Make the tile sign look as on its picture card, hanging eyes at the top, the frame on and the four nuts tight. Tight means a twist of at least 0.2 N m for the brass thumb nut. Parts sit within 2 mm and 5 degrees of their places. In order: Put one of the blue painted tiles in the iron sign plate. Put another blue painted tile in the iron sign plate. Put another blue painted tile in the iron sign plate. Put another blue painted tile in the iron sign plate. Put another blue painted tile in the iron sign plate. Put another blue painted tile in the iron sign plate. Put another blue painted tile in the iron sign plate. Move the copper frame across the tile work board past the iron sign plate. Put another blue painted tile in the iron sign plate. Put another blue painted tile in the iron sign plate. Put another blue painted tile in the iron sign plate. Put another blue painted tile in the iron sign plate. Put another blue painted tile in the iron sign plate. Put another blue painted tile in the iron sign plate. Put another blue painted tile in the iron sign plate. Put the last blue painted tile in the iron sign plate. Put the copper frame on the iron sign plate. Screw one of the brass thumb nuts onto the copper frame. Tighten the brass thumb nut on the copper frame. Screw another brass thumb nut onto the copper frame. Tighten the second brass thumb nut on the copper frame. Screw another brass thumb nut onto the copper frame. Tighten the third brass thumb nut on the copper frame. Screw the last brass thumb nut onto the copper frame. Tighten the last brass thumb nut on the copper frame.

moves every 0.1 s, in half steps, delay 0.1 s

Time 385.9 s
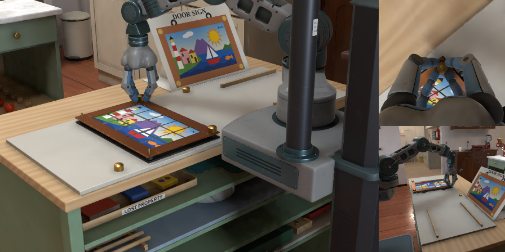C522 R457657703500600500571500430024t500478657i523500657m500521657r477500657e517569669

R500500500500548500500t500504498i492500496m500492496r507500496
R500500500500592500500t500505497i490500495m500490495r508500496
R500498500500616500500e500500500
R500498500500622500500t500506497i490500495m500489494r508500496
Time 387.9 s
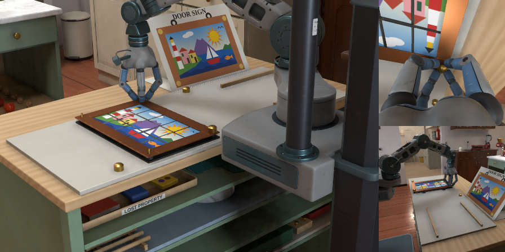C522 R458658704500600500499500600020t500480656i520500656m500519656r481500656e514564669

R496496498500624500500
R496496498500624500500
R498496499502624501500
R498496499502624501500e502494496
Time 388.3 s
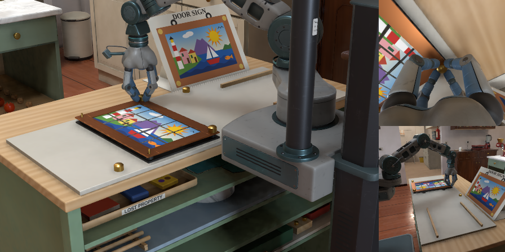C522 R458658704500600500577500563020t500480656i520500656m500519657r481500656e513563669

R498496499502622501500
R498496499499612502500
R498496499499572502500
hold
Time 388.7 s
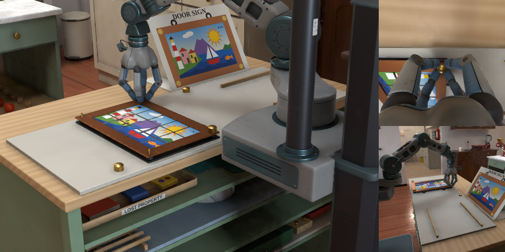C522 R458658703500600500598500482020t500480656i520500656m500519656r481500656e513562669

hold
hold
Rt500503498i494500497m500494497r505500497
R498496499500492500500t500499500i499500500m500500499r499500500
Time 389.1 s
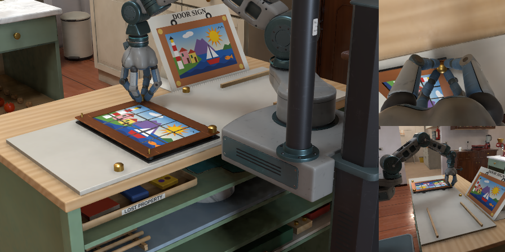C522 R458658703500600500595500470020t500480656i520500656m500519656r481500656e513561669

R498496499500452500500t500498500i502500500m500502500r498500500
R498496499500406500500t500497500i503500500m500503500r497500500
R500498500500382500500t500498500e507506499
R502500501500378500500
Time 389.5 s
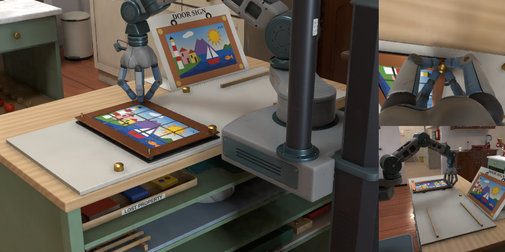C522 R457657703500600500599500514026t500478656i523500657m500523657r479500656e513561669

R502500501500376500500i500500499
R500500500500376500500i499500500m500501500e506510500
R500502500500376500500r499500500
R502502501500376500500
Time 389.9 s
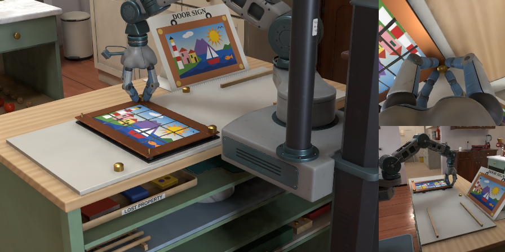C522 R457657703500600500551500586028t500477656i523500656m500524657r478500656e514563669

R500500500500376500500t500499501i501500501m500501500r498500501
R500500500500376500500t500498501i502500501r498500501e504508502
R500500500500376500500t500497501i503500501m500502501r497500501
R500500500500376500500r498500501
